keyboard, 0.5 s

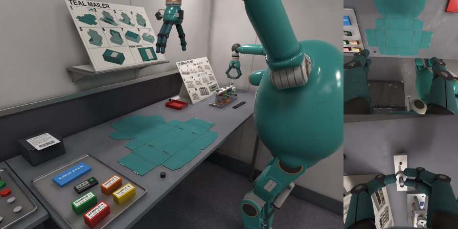R 493 356 1615, 1 100 1, 78 0 -62, 12, tips 0 -16 129, 12 13 131, -12 12 131. L 5 64 841, -1 100 0, 63 1 78, 126, tips 0 75 145, 12 -74 147, -12 -74 147. Base. Camera 461, 0 38 92, 100 0 0

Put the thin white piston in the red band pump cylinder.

R> a39 r40 s73 x12
